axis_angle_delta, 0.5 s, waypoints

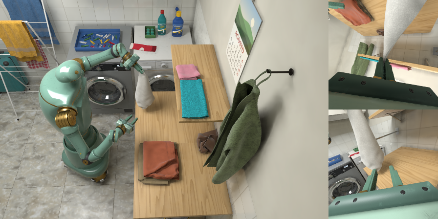R 501 -175 1053, 56 80 -21, 82 -58 0, 34. L 569 61 1263, 71 -51 -50, 57 82 -2, 3. Base. Camera 609 -1165 2450, 6 60 -80, 100 -6 3

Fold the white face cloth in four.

right position: 0.0 0.0 0.0; rotation: -0.79 0.51 -0.34 0.1
left position: 0.6 0.6 -0.1; rotation: 0.15 0.16 0.98 18.4; gripper: 0.0
base: 0.0 0.0 0.0
